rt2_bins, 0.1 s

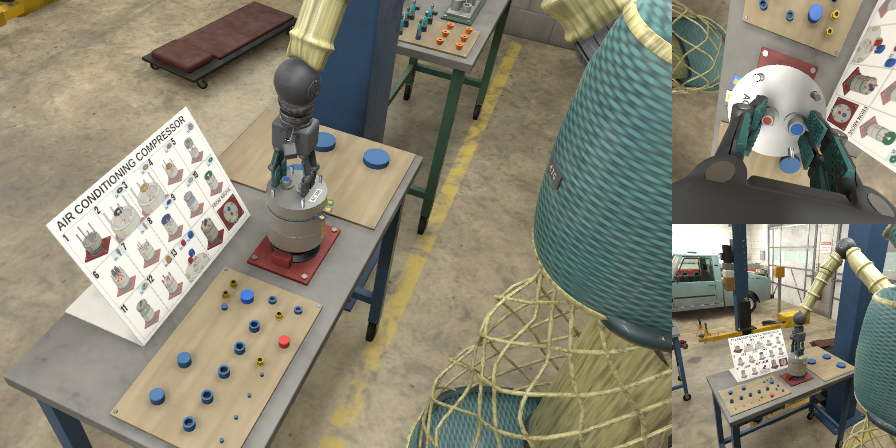R 637 -195 194, 1 1 -100, 94 -34 1, 52. Camera 567 762 991, -2 -72 -69, -100 -4 7

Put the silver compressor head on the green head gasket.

0 128 128 127 128 128 128 110
